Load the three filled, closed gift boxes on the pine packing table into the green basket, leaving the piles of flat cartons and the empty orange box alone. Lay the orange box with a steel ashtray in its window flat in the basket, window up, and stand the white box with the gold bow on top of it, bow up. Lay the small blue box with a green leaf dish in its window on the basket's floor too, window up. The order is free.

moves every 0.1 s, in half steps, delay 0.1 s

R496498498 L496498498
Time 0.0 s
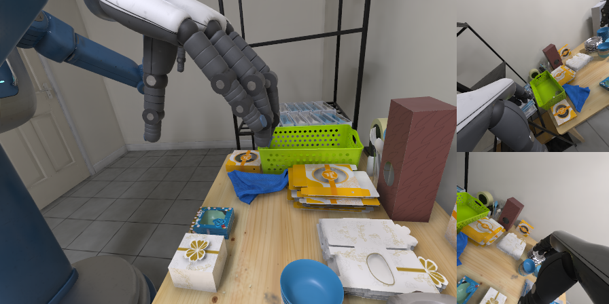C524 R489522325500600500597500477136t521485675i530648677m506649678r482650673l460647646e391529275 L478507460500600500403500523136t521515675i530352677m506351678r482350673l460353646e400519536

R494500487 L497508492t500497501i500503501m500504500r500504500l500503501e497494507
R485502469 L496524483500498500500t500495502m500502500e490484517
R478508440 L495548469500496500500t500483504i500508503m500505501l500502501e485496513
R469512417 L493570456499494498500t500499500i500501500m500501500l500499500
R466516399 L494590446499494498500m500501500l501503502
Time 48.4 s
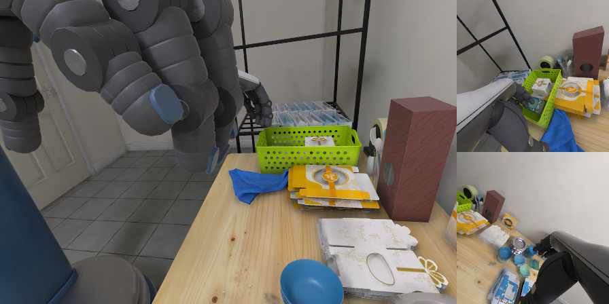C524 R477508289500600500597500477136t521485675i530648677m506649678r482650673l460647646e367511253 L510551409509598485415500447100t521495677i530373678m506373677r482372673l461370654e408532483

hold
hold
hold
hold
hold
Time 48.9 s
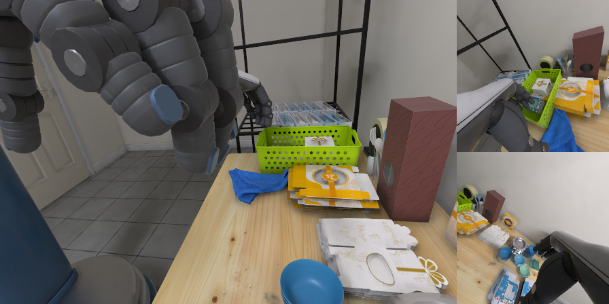C524 R477508289500600500597500477136t521485675i530648677m506649678r482650673l460647646e367511253 L510551409509598485415500447100t521495677i530373678m506373677r482372673l461370654e408532483

hold
hold
hold
hold
hold
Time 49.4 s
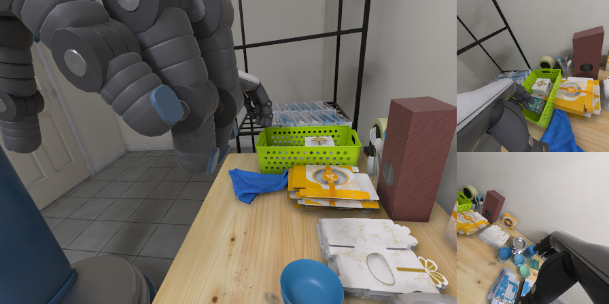C524 R477508289500600500597500477136t521485675i530648677m506649678r482650673l460647646e367511253 L510551409509598485415500447100t521495677i530373678m506373677r482372673l461370654e408532483

done
